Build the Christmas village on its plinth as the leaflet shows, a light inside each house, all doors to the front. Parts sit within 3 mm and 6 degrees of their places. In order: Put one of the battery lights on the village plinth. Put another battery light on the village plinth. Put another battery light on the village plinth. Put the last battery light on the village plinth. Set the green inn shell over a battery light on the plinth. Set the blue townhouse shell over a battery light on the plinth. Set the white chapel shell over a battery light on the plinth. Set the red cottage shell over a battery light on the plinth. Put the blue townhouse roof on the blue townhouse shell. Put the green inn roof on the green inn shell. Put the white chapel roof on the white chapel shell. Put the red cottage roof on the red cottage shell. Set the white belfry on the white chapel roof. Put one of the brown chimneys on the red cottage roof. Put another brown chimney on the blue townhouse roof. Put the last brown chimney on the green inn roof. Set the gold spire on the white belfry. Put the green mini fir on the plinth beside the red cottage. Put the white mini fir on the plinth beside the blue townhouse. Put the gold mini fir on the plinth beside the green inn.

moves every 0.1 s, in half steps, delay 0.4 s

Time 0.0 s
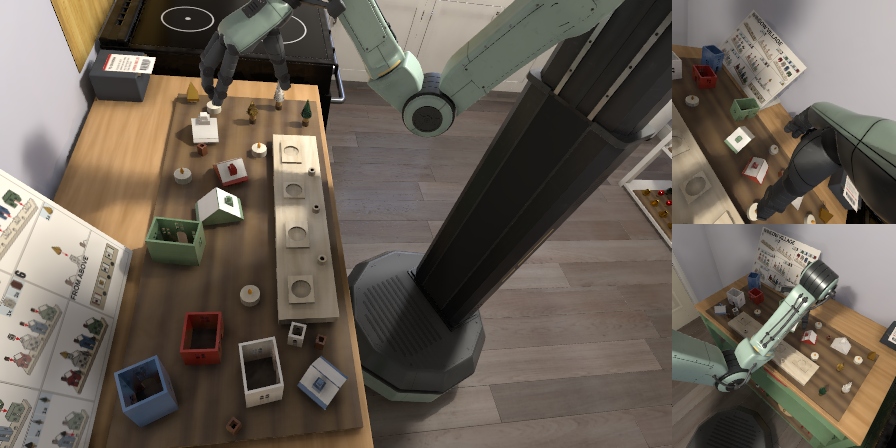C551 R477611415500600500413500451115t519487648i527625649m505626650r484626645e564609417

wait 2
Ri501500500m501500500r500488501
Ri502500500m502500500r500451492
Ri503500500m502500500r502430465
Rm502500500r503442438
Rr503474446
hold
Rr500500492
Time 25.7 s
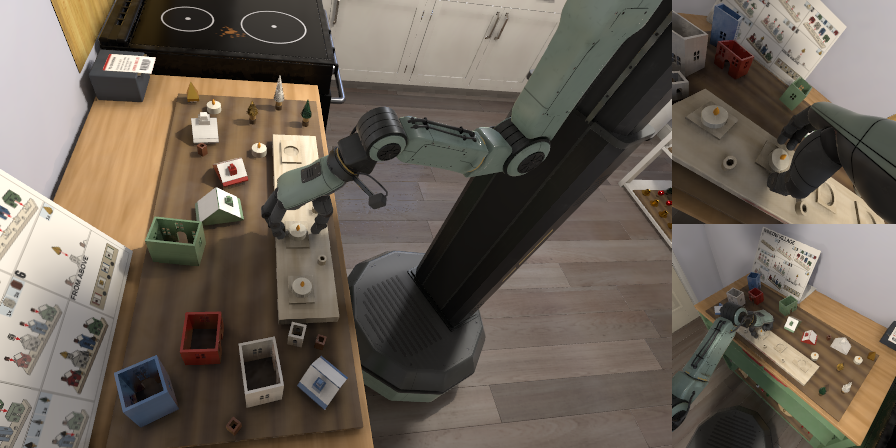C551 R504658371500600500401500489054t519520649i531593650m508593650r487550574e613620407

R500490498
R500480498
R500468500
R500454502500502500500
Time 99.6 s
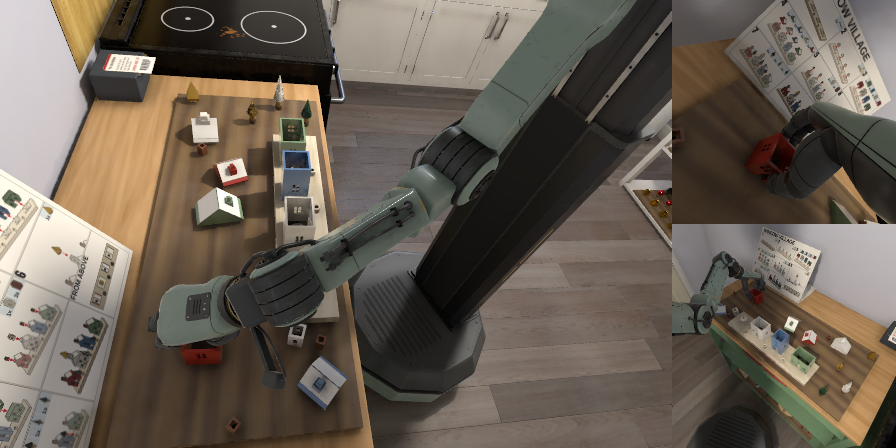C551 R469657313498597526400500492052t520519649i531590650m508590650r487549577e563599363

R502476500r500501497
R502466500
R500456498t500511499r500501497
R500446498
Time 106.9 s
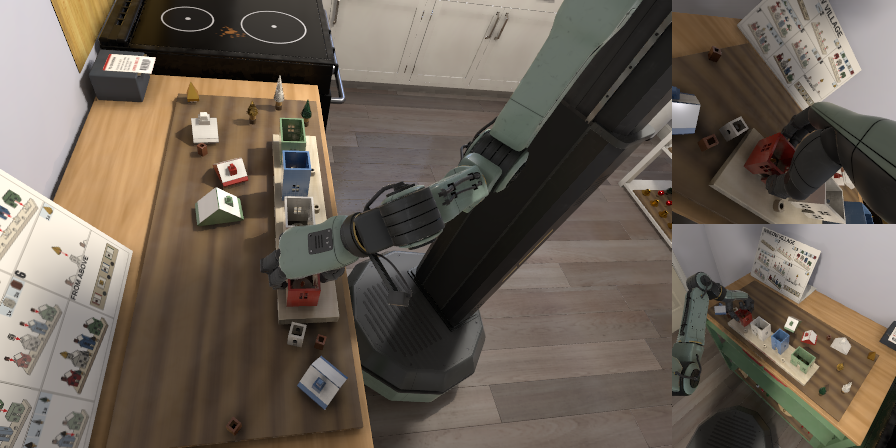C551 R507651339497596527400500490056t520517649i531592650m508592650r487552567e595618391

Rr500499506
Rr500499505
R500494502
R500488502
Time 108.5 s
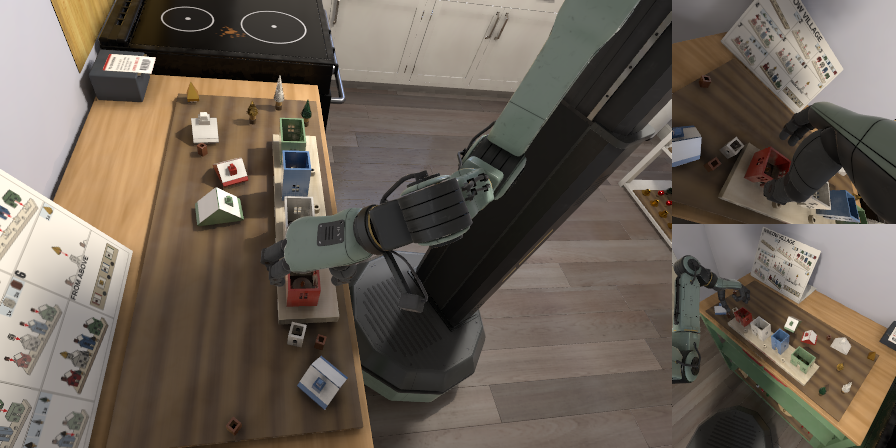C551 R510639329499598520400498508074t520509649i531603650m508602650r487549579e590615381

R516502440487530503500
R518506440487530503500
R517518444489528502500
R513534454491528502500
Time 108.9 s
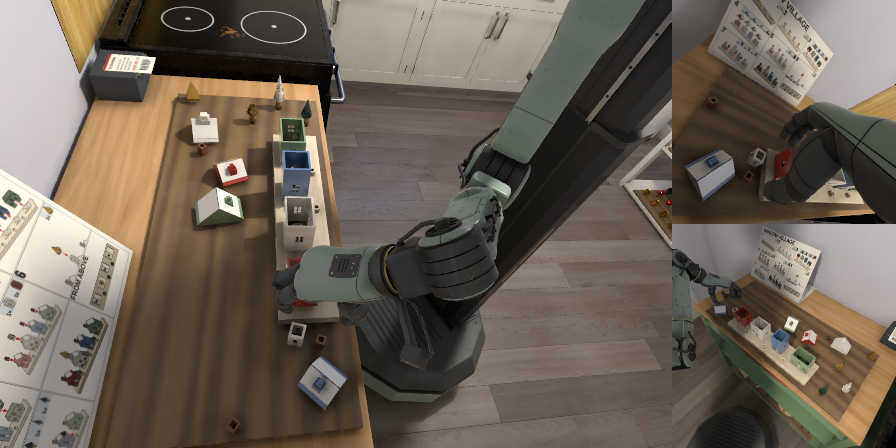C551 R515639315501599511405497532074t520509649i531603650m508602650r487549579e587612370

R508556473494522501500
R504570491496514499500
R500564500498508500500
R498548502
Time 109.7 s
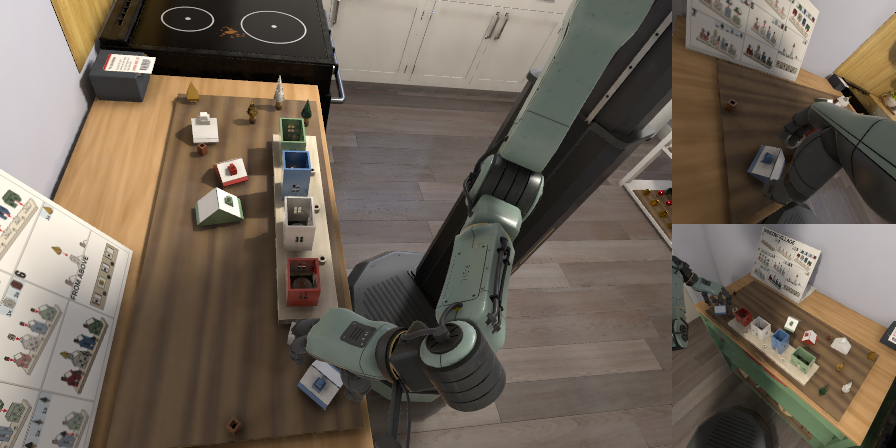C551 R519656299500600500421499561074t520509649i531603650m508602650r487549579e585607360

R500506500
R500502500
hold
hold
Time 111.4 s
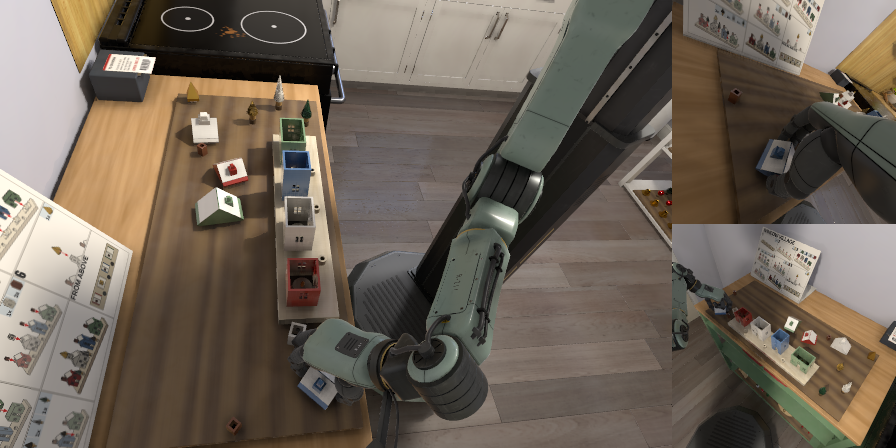C551 R519663299500600500421500562056t519517649i531592650m508592650r487549579e585607360

Rt500510499i499494499m500494499r500500497
Rr500500497
Rr500501497
Rr500501497
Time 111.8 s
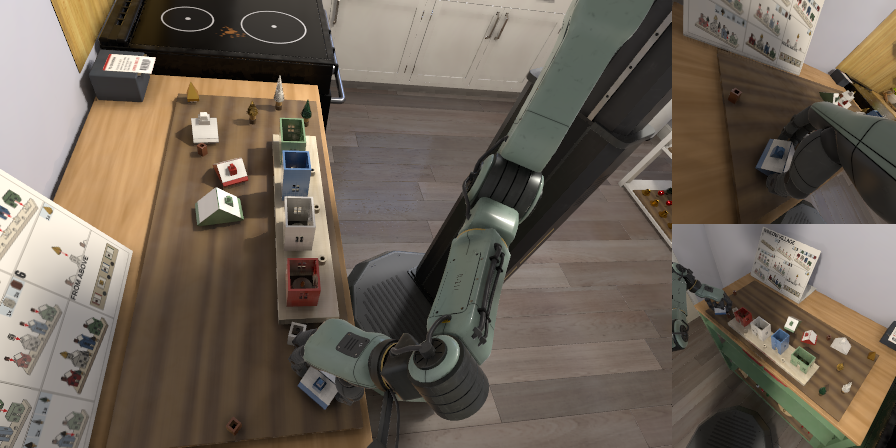C551 R519663299500600500421500562054t520519649i530592650m508592650r487549575e585607360

R500494500
R500486500r500501497
R500476500
R500466500
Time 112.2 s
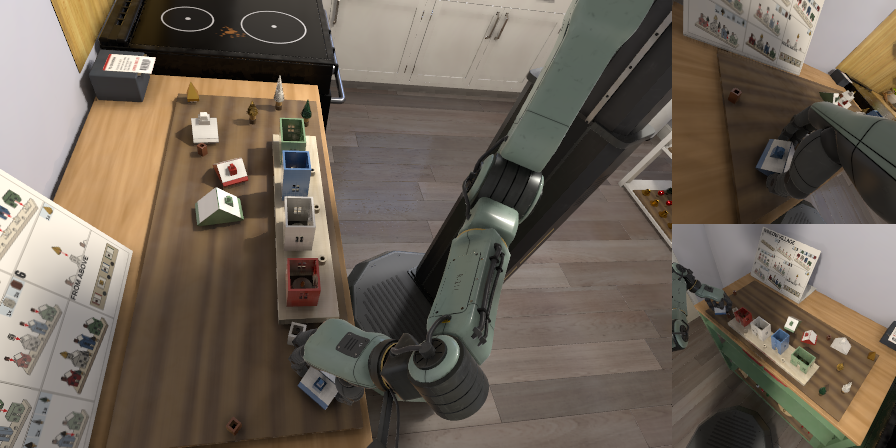C551 R519663299500600500421500562054t520519649i530592650m508592650r487550571e585607360

R500456500500498500500t501511499i500495500r500501499
R502448502500496500500
R500440510500488500500
R496434518500480500500
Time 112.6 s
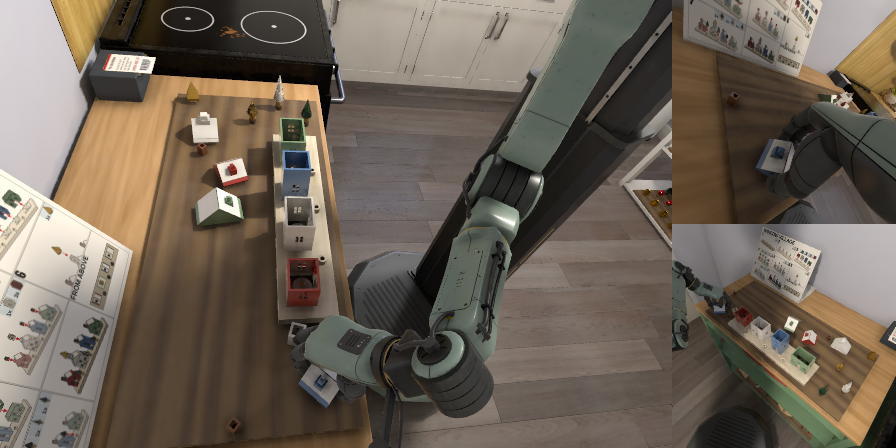C551 R519658299500600500421500562054t520519649i530592650m508592650r487551568e585607360

R496436526502474500500
R497442530502470500500
R497446532500468498500
R494446534500468498500
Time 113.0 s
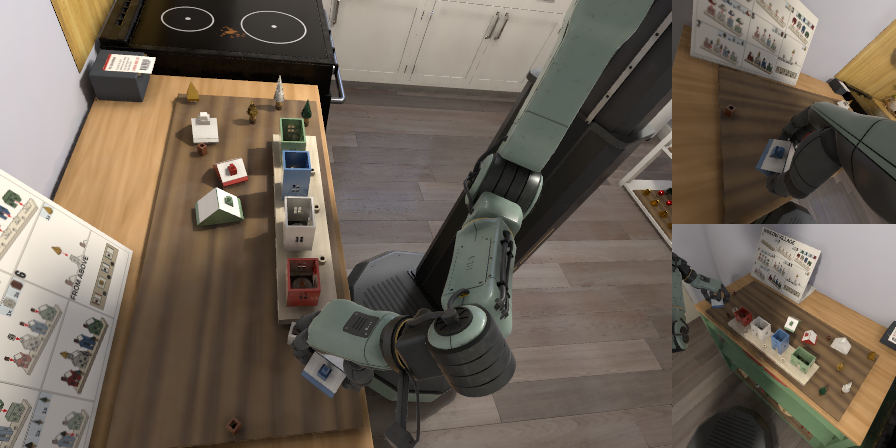C551 R519645301499600500416500554054t520519649i531592650m508592650r487552568e586608362

R491450549500468500500
R487458567500470500500
R485472583500478500500
R485484591500484500500
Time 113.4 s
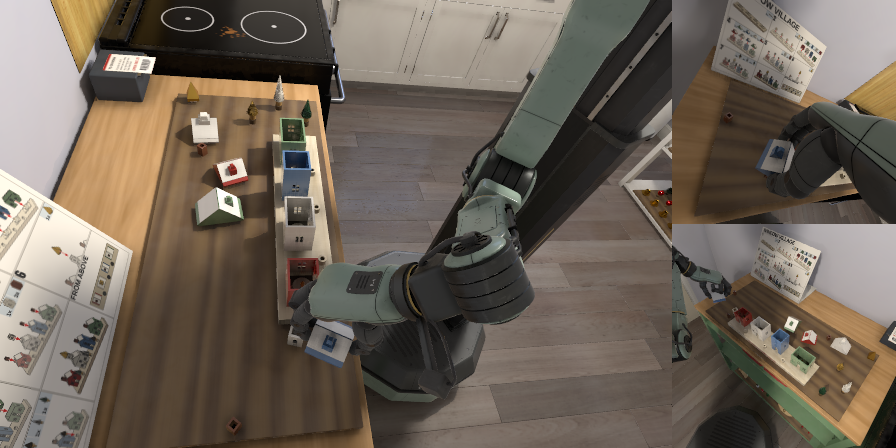C551 R518632308500600500405500532054t520519649i531592650m508592650r487552568e587611369

R485492595500488500500
R484494597502492502500
R482496596502492502500
R481496594500492500500
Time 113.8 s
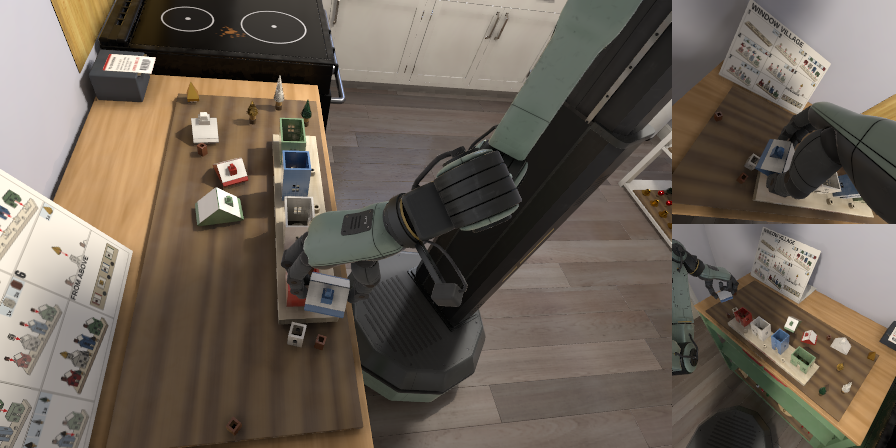C551 R515625325500600499401500514054t520519649i531592650m508592650r487552568e590616382

R483496593500492500500
R487498591502492500500
R485498591502492500500
R483496591502492500500
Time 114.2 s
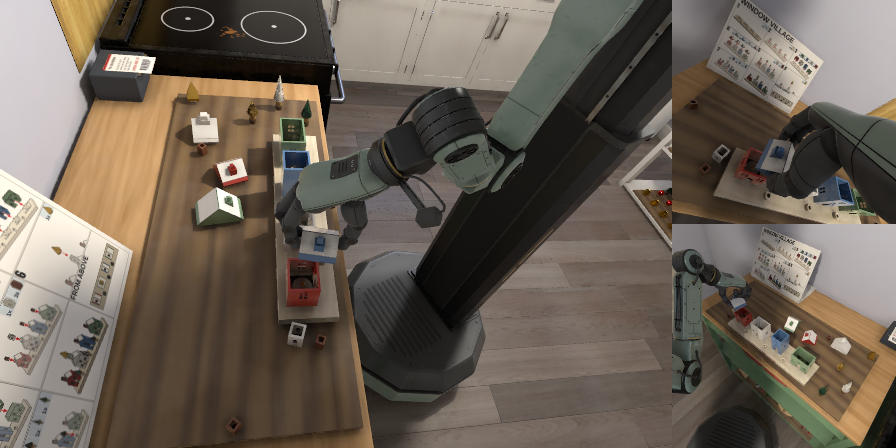C551 R511624347499600499400500507054t520519649i531592650m508592650r487552568e594618393

R481496592502492502500
R480496596502492502500
R482496596500492500500
R483496593500492500500
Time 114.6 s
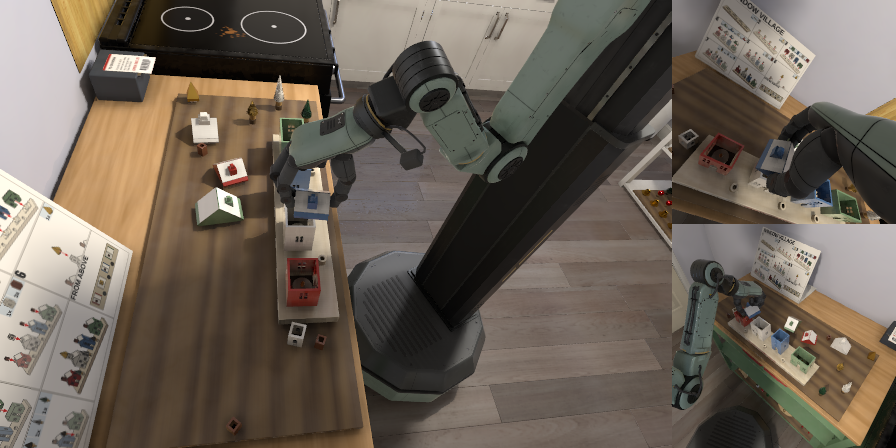C551 R507623367500600499400500500054t520519649i531592650m508592650r487552568e599620401

R485496585502494500500
R485502575502494500500
R490520555
R496534534502498500500
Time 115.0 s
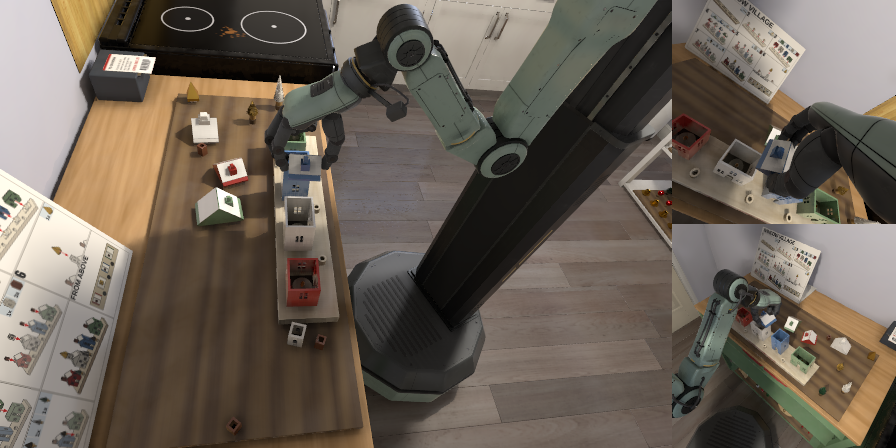C551 R503622388499600498400499493054t520519649i531592650m508592650r487552568e600620404

R499538514
R499534504
R500526500
R500514500
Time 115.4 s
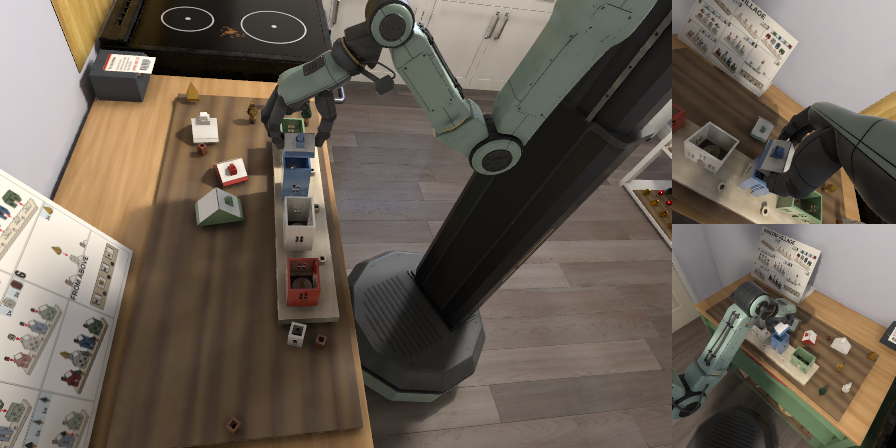C551 R501626401499600499401499489053t520519649i531592650m508592650r487552568e600620405

R500504500
hold
hold
R500500498
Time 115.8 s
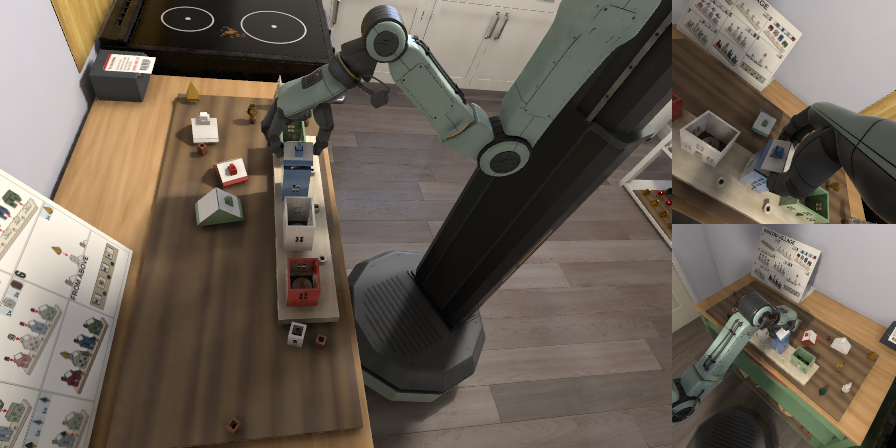C551 R501632401499600499401499489053t520519649i531592650m508592650r487552568e604620405

R498502498
R500502498
R500502498498498502500
hold
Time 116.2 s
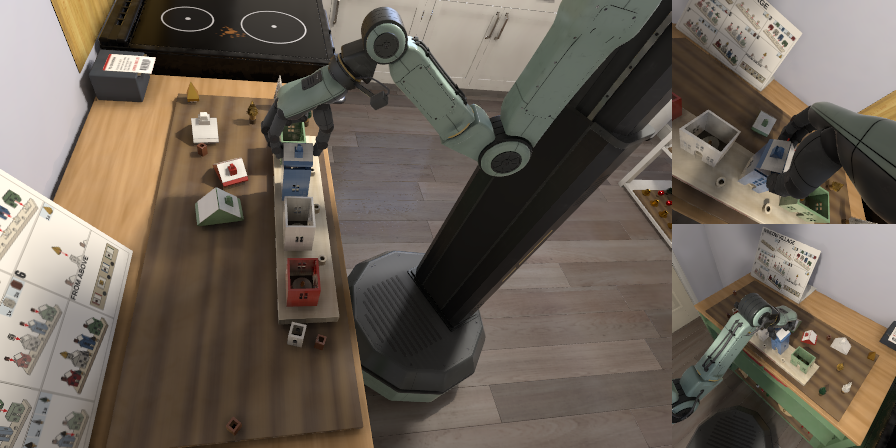C551 R501632401499600499401499490053t520519649i531592650m508592650r487552568e604620405

R500502500
hold
hold
hold
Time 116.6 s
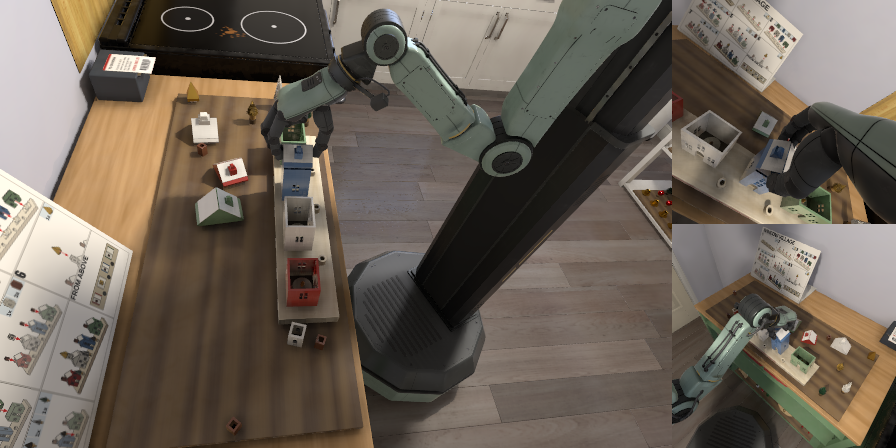C551 R501633401498600498401498489053t520519649i531592650m508592650r487552568e605620405

hold
R500500500500502500500
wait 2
R500502500
R502504500
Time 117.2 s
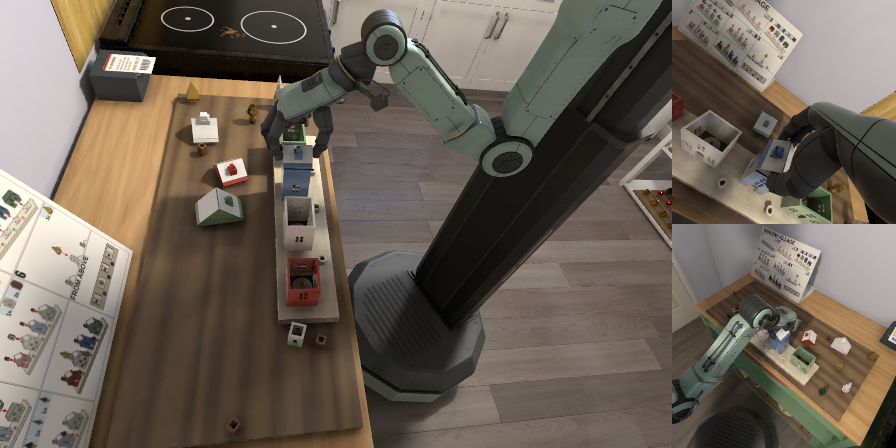C551 R501633401498600498401498489053t520519649i531592650m508592650r487552568e605620405

hold
R500502500
R500502500
R500504500
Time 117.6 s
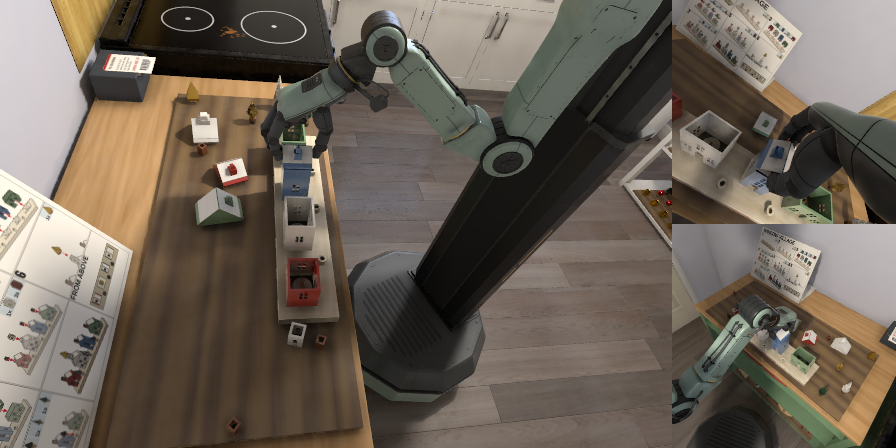C551 R501633401498600498401498490053t520519649i531592650m508592650r487552568e605620405

hold
R498502500
R498502500
R500502500
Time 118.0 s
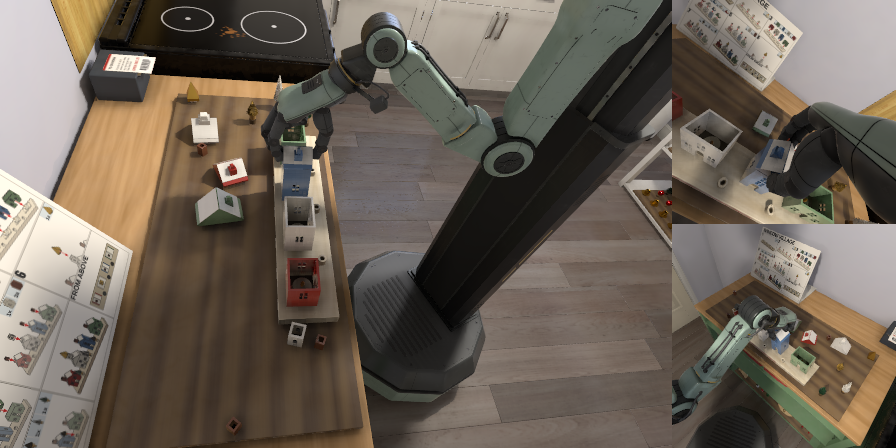C551 R501634401498600498401498490053t520519649i531592650m508592650r487552568e606620405

R500504500
hold
R500502500
R498504500
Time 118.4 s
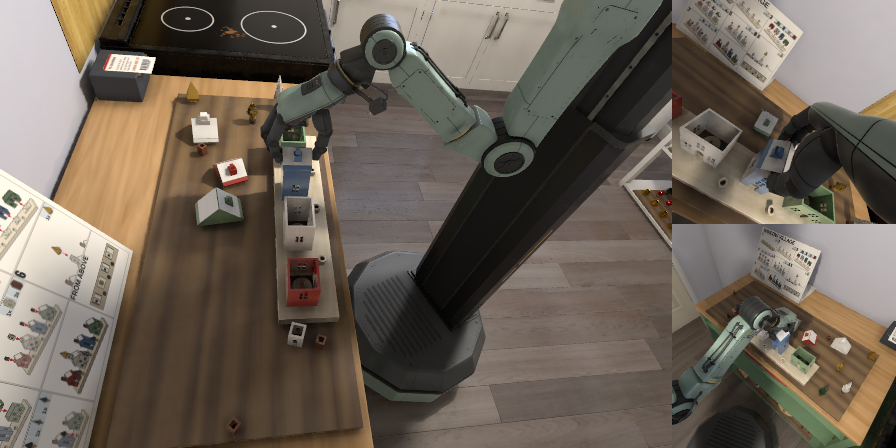C551 R501635401498600498401498490053t520519649i531592650m508592650r487552568e606620405

hold
R500500500
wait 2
R500500500
hold
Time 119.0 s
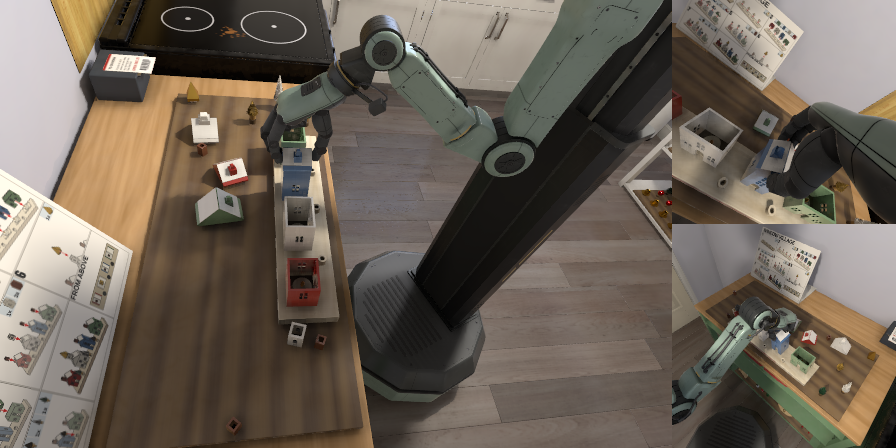C551 R501635401498600498401498490053t520519649i531592650m508592650r487552568e606620405

hold
Rt500506499i500497499m499497499
Rt500501500i500499500m500499500
Rt500499500i500501500m500501500
hold
Rt500499500i500501500m500501500
Rt500499500i500501500m500501500
Rt500496500i500505500m500505500
Rt500493500i500508500m500508500r500498505
Rt500493500i500508500m500508500r500497508
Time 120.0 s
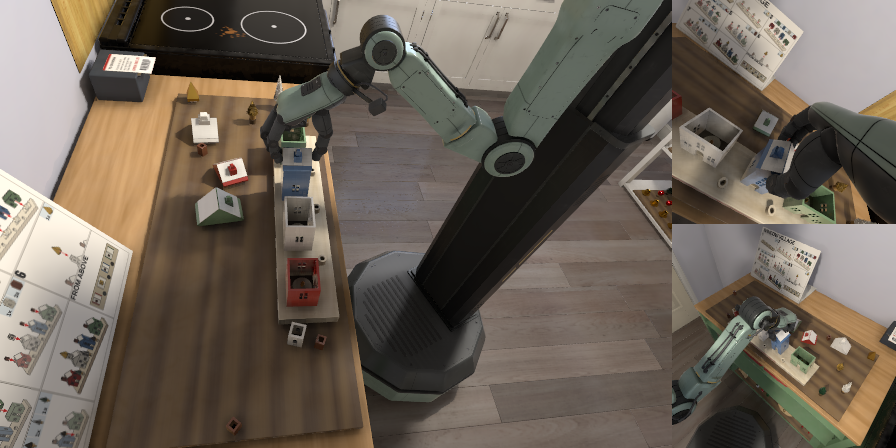C551 R501635401498600498401498490058t520517649i531593650m508594650r487552568e606620405

Rr500497508
Rr500499506
Rr500500504
R500496500
R500490498
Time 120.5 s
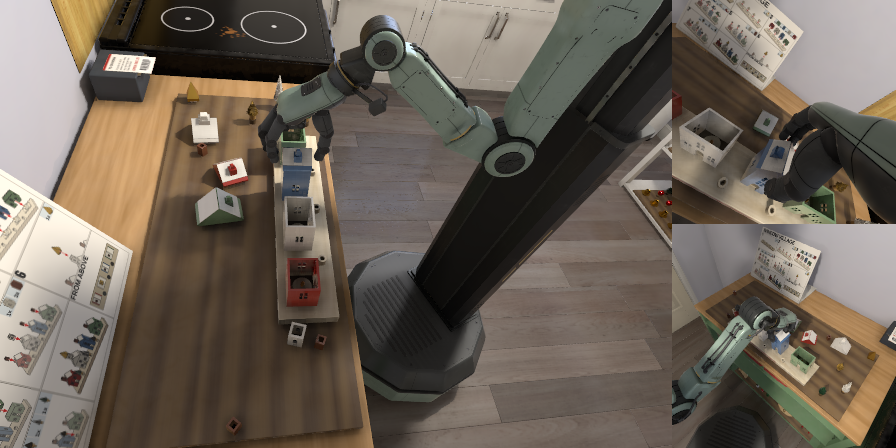C551 R501635401498600498401498490073t520510649i531602650m508602650r487548575e606620405

R500482498r500500501
R500470500
R500458500
R498446498
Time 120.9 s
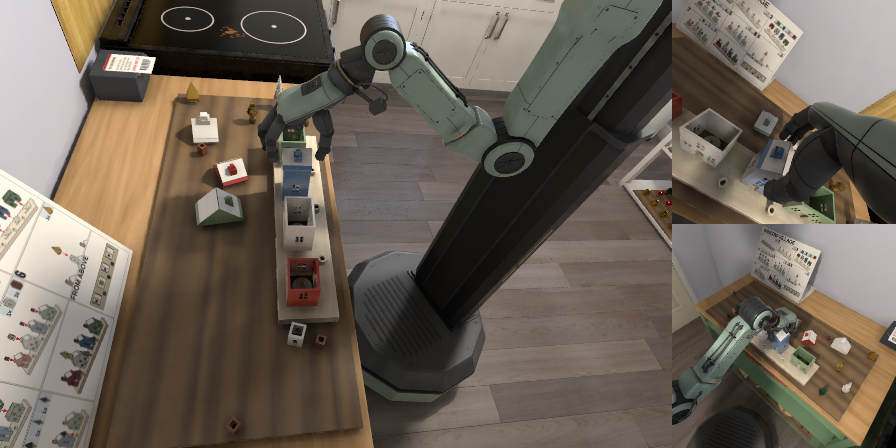C551 R501634401498600498401498490074t520509649i531602650m508603650r487548579e606620405

R497442495500496498500
R491446494502488500500
R483462492502478502500
R477484491502470502500
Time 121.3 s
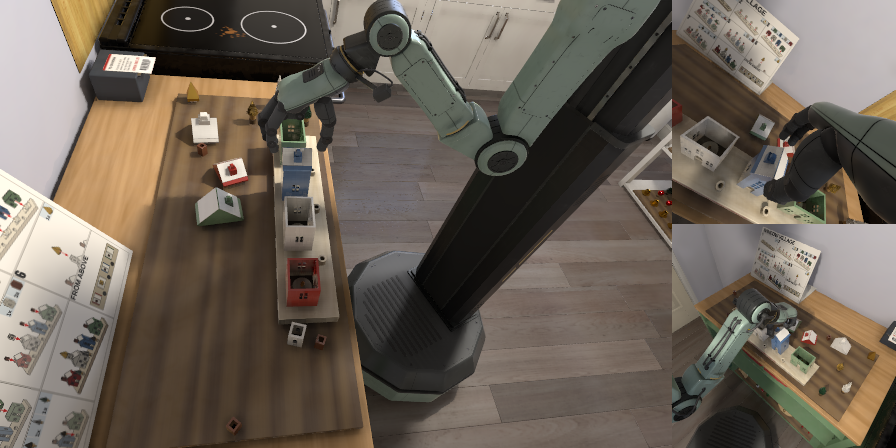C551 R501625400498600498401498490074t520509649i531602650m508603650r487548580e600620405

R473500492502466502500
R475506492503466503500
R476506490503466505500
R478504489503466505500
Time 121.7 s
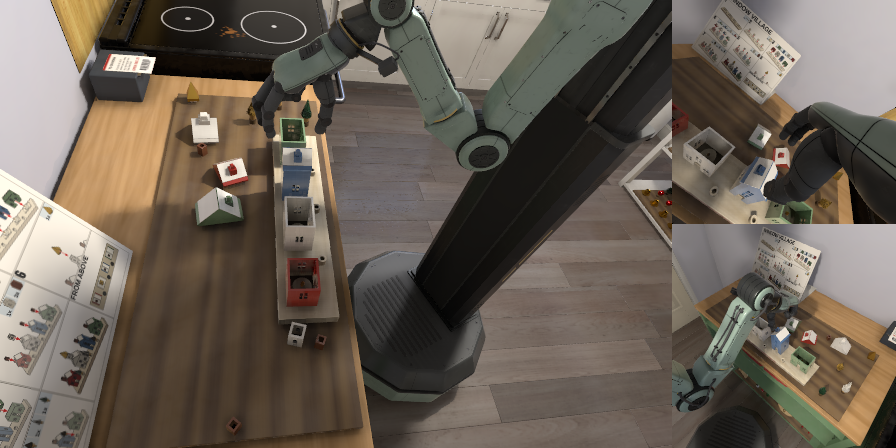C551 R497617399497600499403497474075t520509649i531602650m508603650r487548580e590618406

R478504489501466504500
R474504488501466504500
R472504487503466505500
R472504489503466505500
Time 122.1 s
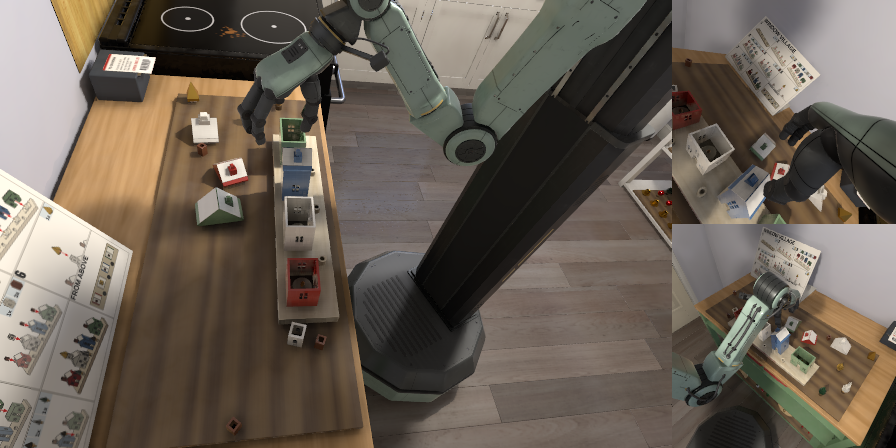C551 R492618397494600501414495449075t520509649i531602650m508603650r487548580e584617408

R474504490503466505500
R476506490501466504500
R476506488501468504500
R476506490503468503500
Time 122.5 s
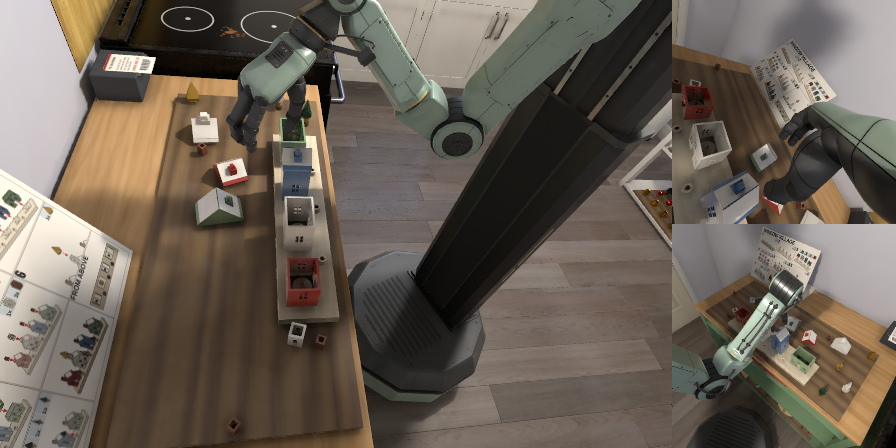C551 R486619394490600501431494428075t520509649i531602650m508603650r487548580e576615409

R476504490503466503500
R474504488503466505500
R474504488503466505500
R476504490503466505500
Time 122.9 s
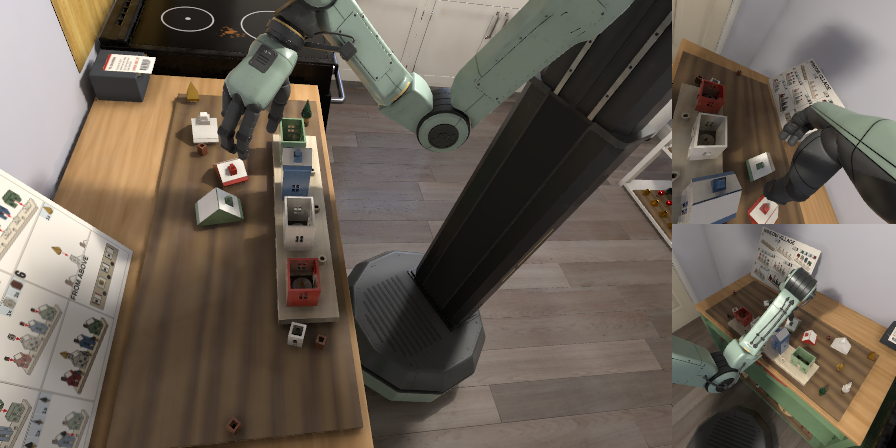C551 R480620392487599500452494413075t520509649i531602650m508603650r487548580e568612411

R476504490501466504500
R474504488501466504500
R474504488503466505500
R474504488503466503500
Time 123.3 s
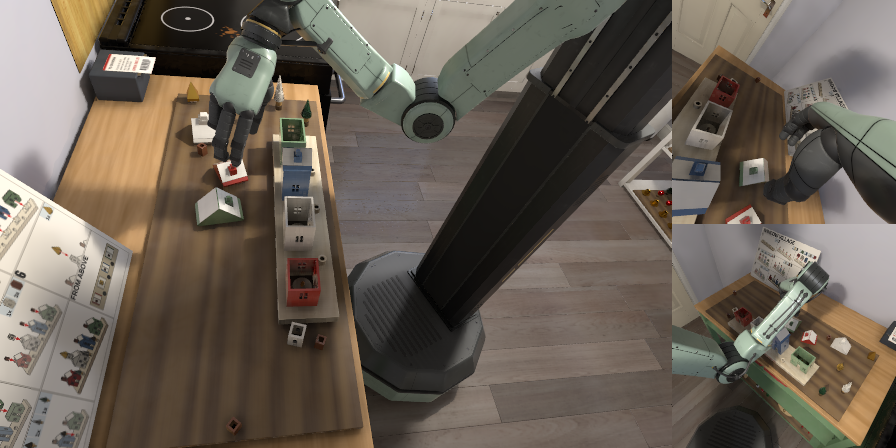C551 R474621389484599499477495403075t520509649i531602650m508603650r487548580e559607411

R476512490503466503500
R476530490503468505500
R479554491503472505500
R483578494503480503500
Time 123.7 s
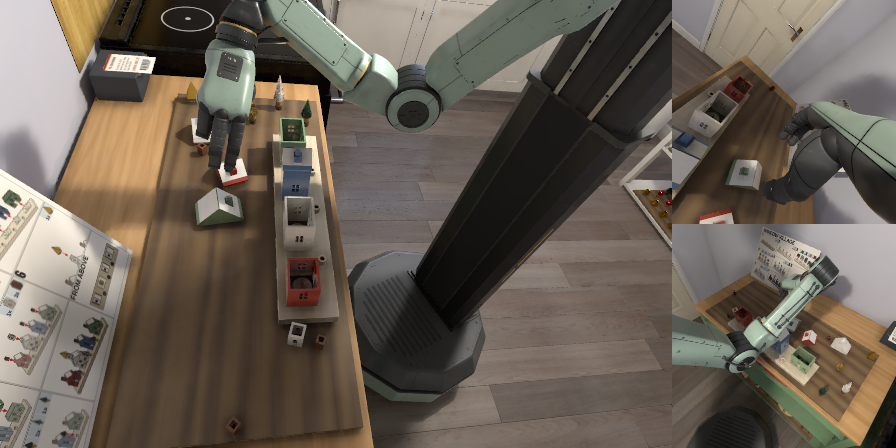C551 R468622387482598496504497400075t520509649i531602650m508603650r487548580e550602411

R490592498502488502500
R496592501
R499584504
R502572502
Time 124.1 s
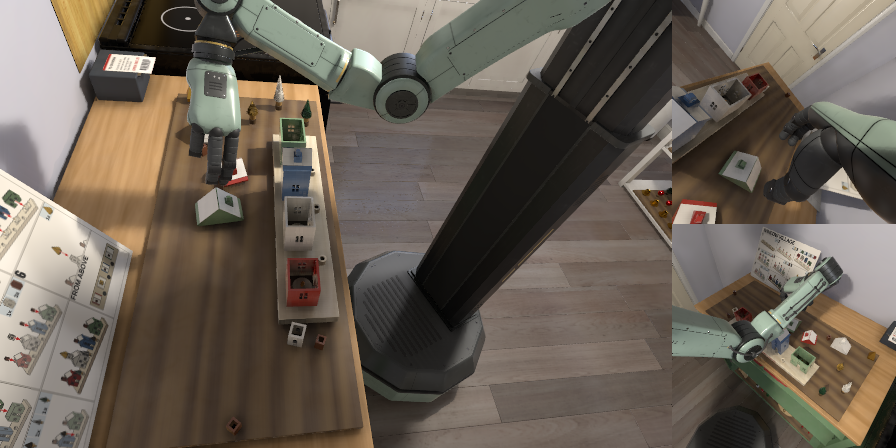C551 R463634385481598495525500403075t520509649i531602650m508603650r487548580e545598410

R502558500
R498544500
R498530500
R500520498
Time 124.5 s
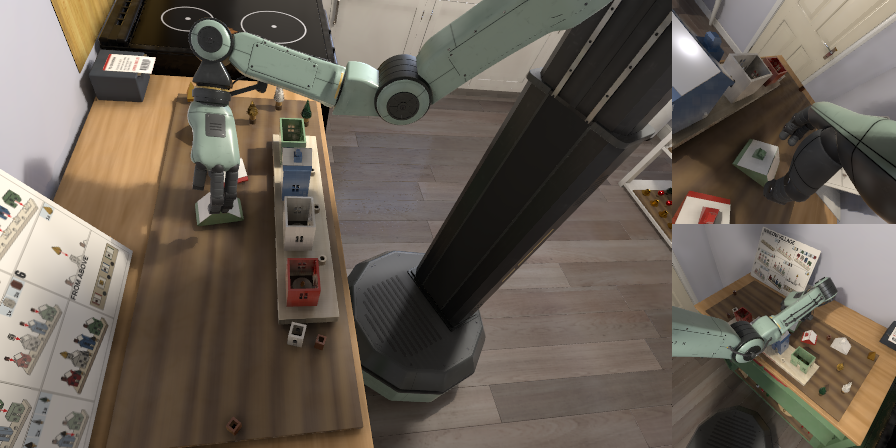C551 R463653385481598494527499404075t520509649i531602650m508603650r487548580e546599410

R502512498
hold
hold
R502498500t500501500i500499500m500498500
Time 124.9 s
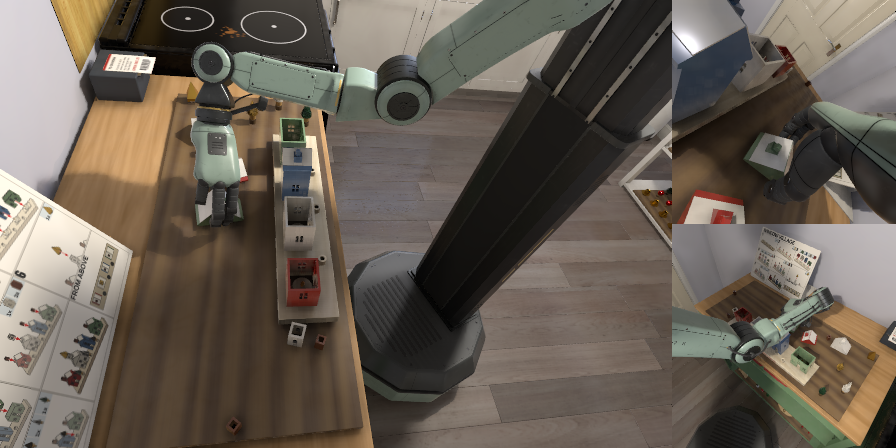C551 R463661385480598494527500404075t520509649i531602650m508603650r487548580e546599410

R504496501t500505500i500496500m500495500
R504498501m500495500
Rt500505500i500495500m500495500
Rt500504500i500495500m500495500
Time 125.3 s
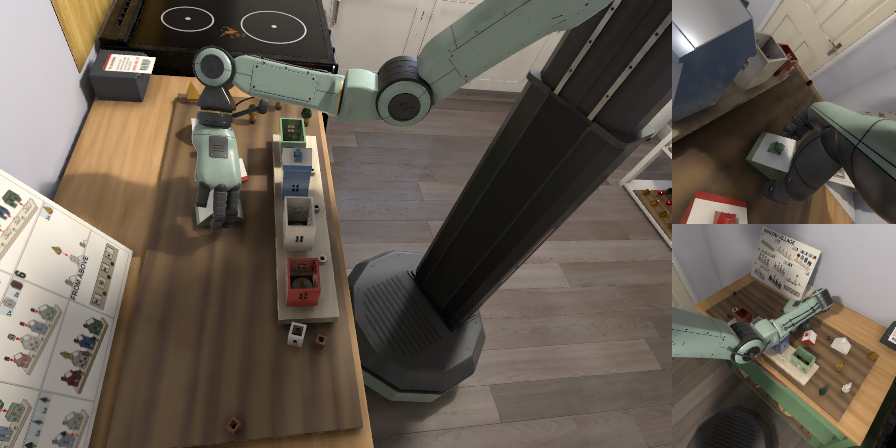C551 R463661385480598494527500404074t520509649i531602650m508602650r487548580e547599410

Rt500504500i500495500m500495500
Rt500504500i500495500m500494500
Rt500504500i500495500m500494500
Rt500499500i500494500m500500499
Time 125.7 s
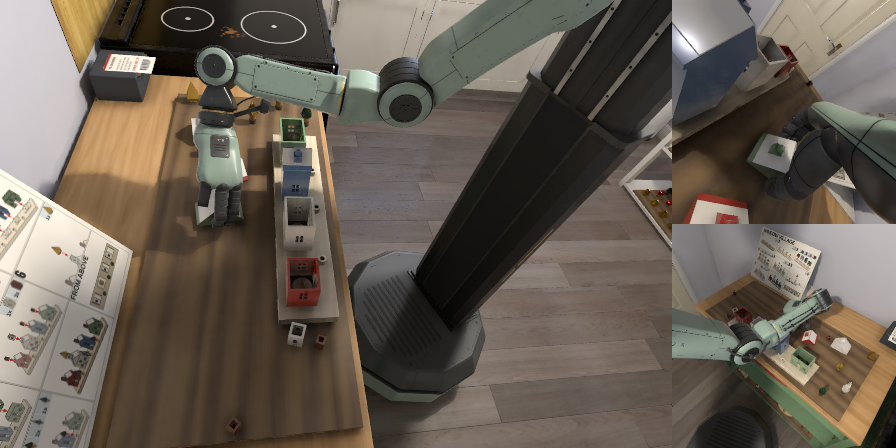C551 R463661385480598494527500404062t520515649i531596650m508596650r487548580e547600410

Rt500501500i500499500m500499500
Rt500506499i500499499m500497499r500500499
Rt500511499i499497499m500495499r500500496
Rt500512499m500495499
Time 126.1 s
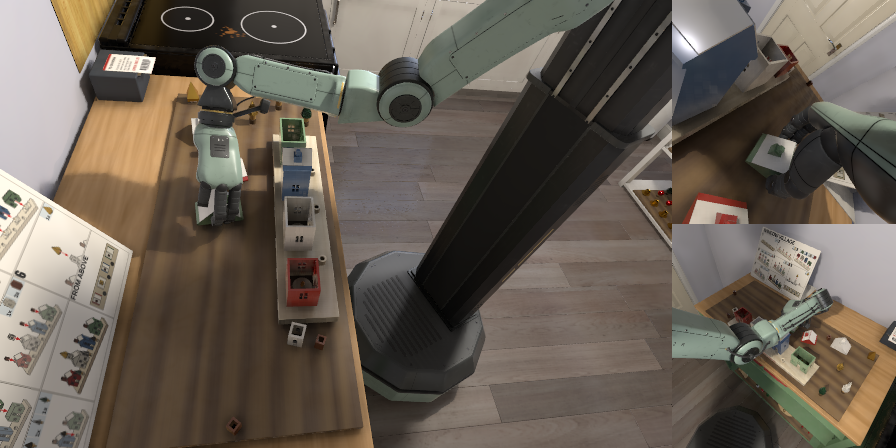C551 R463661385480598494527500404056t520517649i531591650m508591650r487548580e547600410

Ri499494500m500494499r500500496
Rr500500497
Rr500500497
R500498500i500495499r500500497
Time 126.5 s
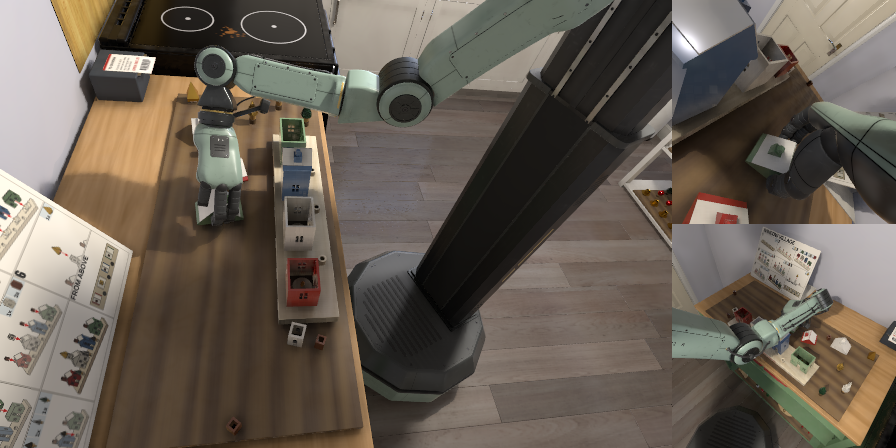C551 R463661385480598494527500404054t520518649i531591650m508591650r487548577e547600410

R502494500r500501497
R502486500
R500476498t501511499r500501497
R500466498
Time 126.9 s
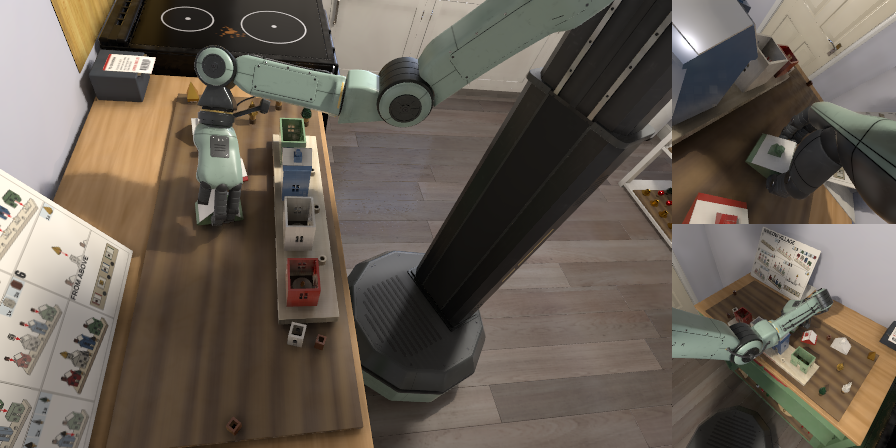C551 R463661385480598494527500404054t520518649i531591650m508591650r487548573e547600410

R500456498
R502446498r500502498
R502434498
R502424502
